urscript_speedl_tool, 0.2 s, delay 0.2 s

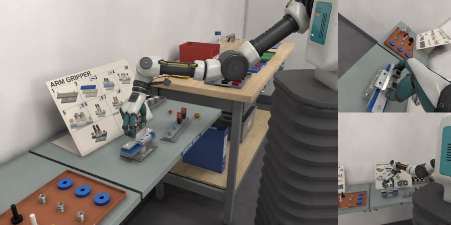R -122 496 958, 3 100 -1, -49 0 -87, 60, tips 15 7 124, 24 82 126, 6 83 125, -10 42 56, -22 42 51. Base. Camera 591, 0 41 91, 100 1 0

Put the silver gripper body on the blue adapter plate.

speedl(in_tool([-0.002, 0.001, 0.005, -0.02, 0.01, 0.00]), a=5)
rq_move(135)
set_thumb([0.000, 0.000, 0.000])
set_index([0.000, 0.000, 0.000])
set_middle([0.000, 0.000, 0.000])
set_ring([0.000, 0.000, 0.000])
set_little([0.000, 0.000, 0.000])
set_base([0.000, 0.000, 0.00])
